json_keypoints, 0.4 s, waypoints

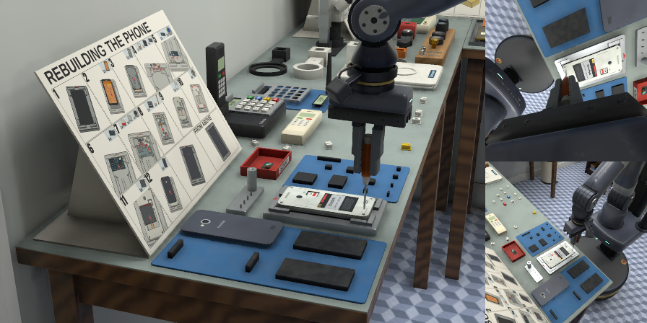R 429 53 100, 0 0 -100, 100 -7 0, 13. Base. Camera 253 1055 537, 32 -86 -39, -94 -34 -2
{"arm": {"points": [428.4, 52.7, 219.9, 412.0, 54.0, 99.9, 445.1, 51.7, 99.9]}, "base": [0.0, 0.0, 0.000]}

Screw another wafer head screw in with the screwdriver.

{"arm": {"points": [428.3, 59.8, 219.1, 421.2, 52.5, 99.1, 435.4, 67.1, 99.1]}, "base": [0.0, -0.2, 0.000]}
